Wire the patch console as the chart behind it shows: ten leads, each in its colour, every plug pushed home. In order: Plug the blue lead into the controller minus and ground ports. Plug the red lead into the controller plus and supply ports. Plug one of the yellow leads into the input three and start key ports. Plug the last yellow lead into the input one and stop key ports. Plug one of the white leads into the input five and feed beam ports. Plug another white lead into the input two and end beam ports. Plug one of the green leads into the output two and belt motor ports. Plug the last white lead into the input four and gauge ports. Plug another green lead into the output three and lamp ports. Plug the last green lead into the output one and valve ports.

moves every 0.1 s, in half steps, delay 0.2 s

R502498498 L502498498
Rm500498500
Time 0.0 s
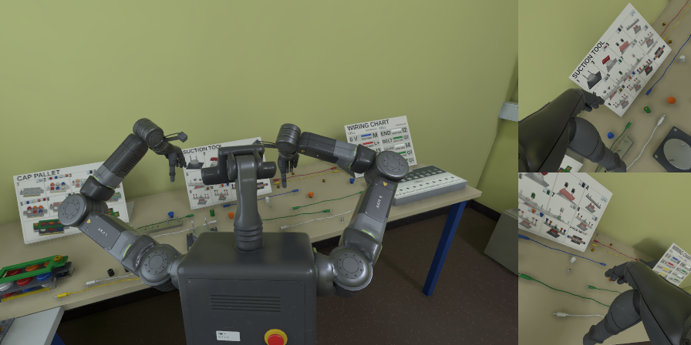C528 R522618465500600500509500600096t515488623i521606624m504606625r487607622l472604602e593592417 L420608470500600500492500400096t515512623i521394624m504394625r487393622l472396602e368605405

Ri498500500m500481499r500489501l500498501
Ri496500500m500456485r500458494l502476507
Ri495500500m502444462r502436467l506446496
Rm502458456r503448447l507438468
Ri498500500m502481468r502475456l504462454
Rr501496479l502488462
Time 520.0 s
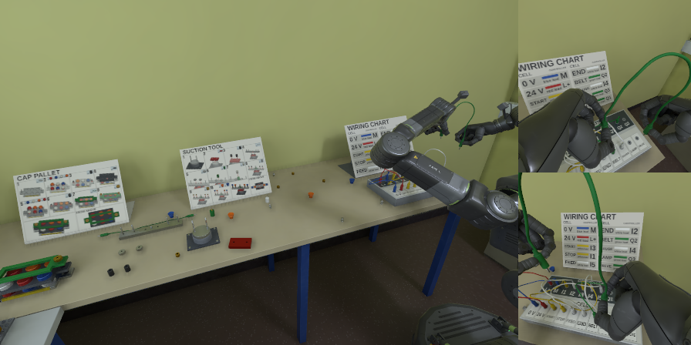C528 R726619519437577489482500598002t518534607i519556608m506545563r490543556l478542550e833614489 L700604518562578508511501401002t517466607i520444609m507455563r490457556l478458551e609588448

R574508535500502500500 L565536576502524506500e565524576
R572508533500504500500 L563536574502524506500e571532576
R572508533 L563536574502526504500t501497499e579534571
R572508535 L563540572502524504500
R574508535500502500500 L556552566502522504500
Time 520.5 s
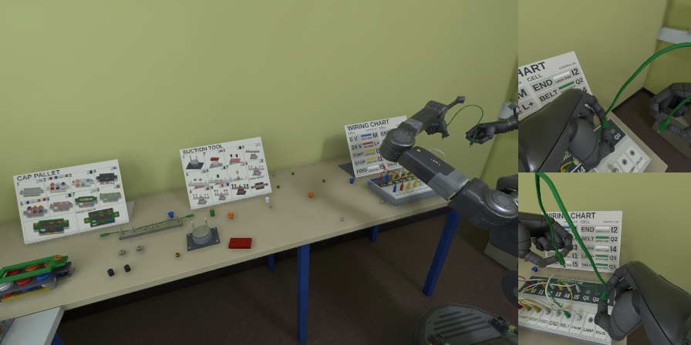C528 R746622529437577490484500599002t518534607i519556608m506545563r490543556l478542550e845619477 L718614538557582494488502401002t517466607i520444609m507455563r490457556l478458551e626594468

R572510535500504500500 L546564554502518504500
R570510534 L530574538502512504500
R570508534500504498500 L516578520502506502500
R570512534 L506582508e502542510
R568520534 L500582502e494538506
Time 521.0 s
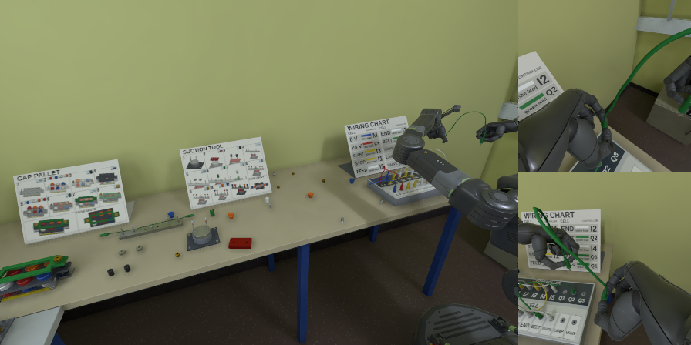C528 R766625539436577491486500599002t518534607i519556608m506545563r490543556l478542550e851622468 L732630553551584484469501405002t518467607i520444609m507455563r490457556l478458551e645605482

R554542526500502500500 L498580498e492542504
R542558520 L498574498e496538502
R522572508 L498560496
R508576502 L498544498
R500568498 L498532498
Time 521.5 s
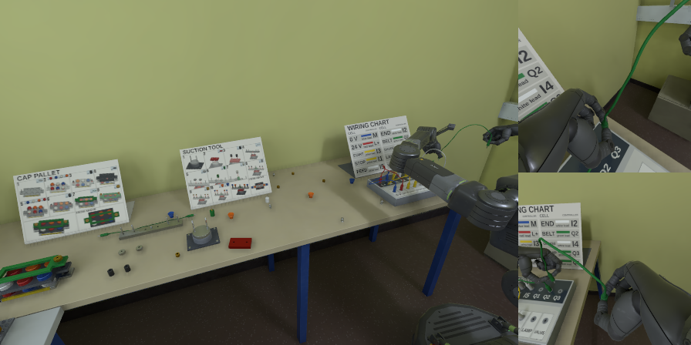C528 R782634547437577492488500599002t518534607i519556608m506545563r490543556l478542550e854624462 L733652555551585484468501405002t518467607i520444609m507455563r490457556l478458551e644616483

R498552498 L498522498
R498528498 L500510496
Ri501495498 L500502496t500494497i500506497
hold
L498498498
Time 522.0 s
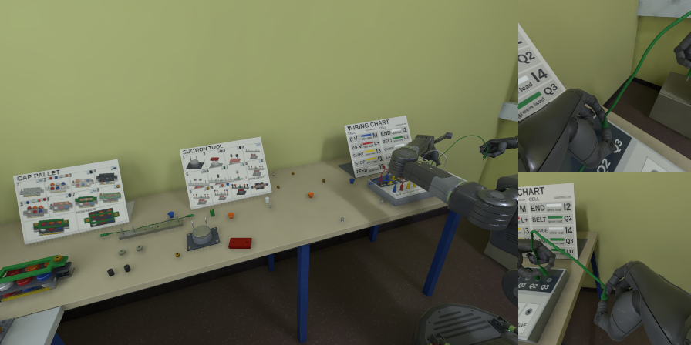C528 R783650547437577492488500599002t518534607i519556608m506545563r490543556l478542550e855626459 L733660555551585484468502405002t518467607i520444608m507455563r490457556l478458551e644620483

hold
hold
R496496498 L498496498
R494496498
hold
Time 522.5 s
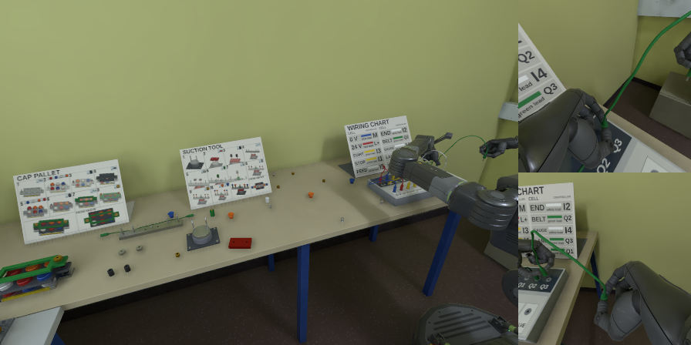C528 R784650547437577492489500599002t518534607i519556608m506545563r490543556l478542550e855626459 L733660555551585484469501405002t518466607i519444609m507455563r490457556l478458551e644620483

hold
L498498498
hold
L498500498502500500500t500493496i501508495
L496504496504500500500i501509495
L496508496504500500500t501492496
L498508496
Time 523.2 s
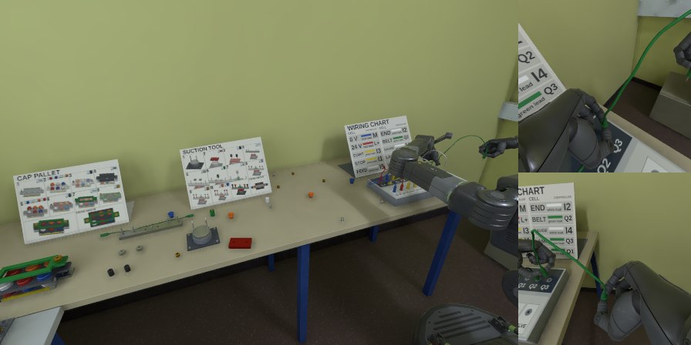C528 R783650547437577492489500599002t518534607i519556608m506545563r490543556l478542550e855626459 L732660555551585485469502405002t518466607i519444609m507455563r490457556l478458551e644620483

L498506498
L498504498
L498504498
L498504498
L498504498
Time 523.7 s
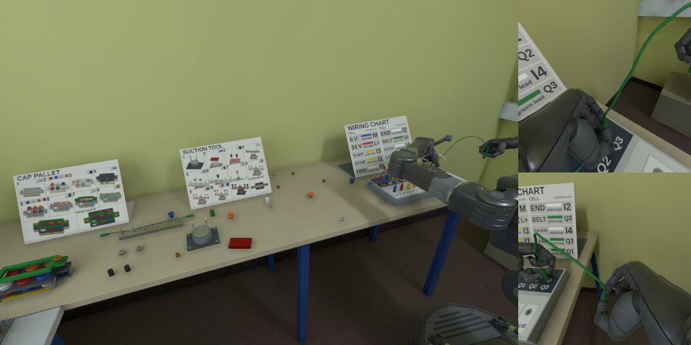C528 R783650547437577492489500599002t518534607i519556608m506545563r490543556l478542550e855626459 L732663555551585486469504405001t518466607i518444609m507455563r490457556l478458551e643621483

hold
hold
L500500498
L500496498
L500490498
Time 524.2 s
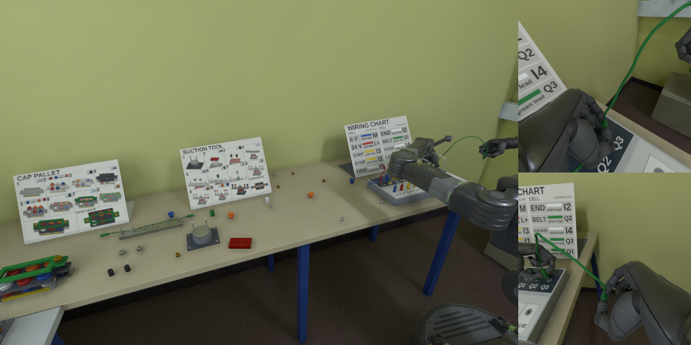C528 R783650547437577492489500599002t518534607i519556608m506545563r490543556l478542550e855626459 L732663555551585487469504405001t518466606i518444609m507455563r490457556l478458551e643622483

L500486498
hold
L498494496
hold
hold
